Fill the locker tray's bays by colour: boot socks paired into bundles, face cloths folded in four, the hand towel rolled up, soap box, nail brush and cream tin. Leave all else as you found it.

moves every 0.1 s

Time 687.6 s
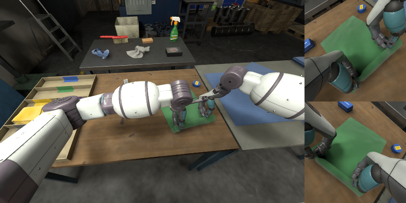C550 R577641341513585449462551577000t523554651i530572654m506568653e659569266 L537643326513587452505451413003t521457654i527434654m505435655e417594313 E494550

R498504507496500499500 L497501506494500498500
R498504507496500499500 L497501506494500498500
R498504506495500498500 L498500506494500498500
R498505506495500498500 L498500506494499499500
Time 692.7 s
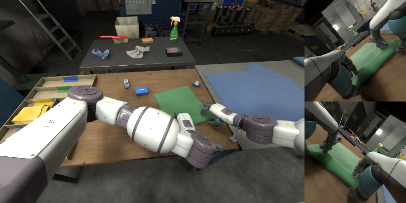C550 R578643338492595531459469586038t521529653i530587655m506587655e672541238 L536644325492595531507531405037t521471653i530413655m506413654e435587320 E494550

hold
L500501500
hold
hold
hold
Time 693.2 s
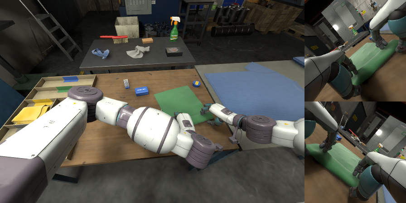C550 R578644338492595531458468585038t521529653i530587655m506587655e671541238 L536644325492595531507531405038t522471653i530413655m506413654e435587320 E494550

R500501500t500501500m500499500 L500501501501500500500i500501500
R499502501501501500500t501506499i500497499m500498499 Lt500494499i500504499m500502499
R499503501t500501500i500499500m500498500 L500501501t500499500i500502500m500501500
R499502502t500503500i500496500m500495500 L500500501501501500500t500497500i500504500m500504500
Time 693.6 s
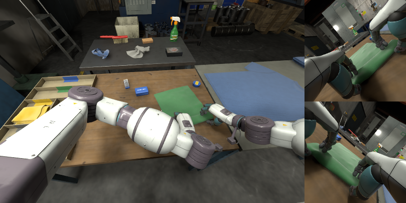C551 R578644339492594532459468585033t522531653i530585654m506585654e671542238 L536644325492595531507532406033t522468653i530416654m506414654e435587320 E494550

R500502502501500501500t500502500 L500501501t500498501i500504501m500504501
Rt500503500i500496500m500495500 L500501500501500500500i500505500m500505500
R500501500t500503500i500496500m500496500 L500501500501500501500t500496500i500504500m500505500
R500501501501501500500m500495500 L500500501502500501500t500495500i500504500m500505500
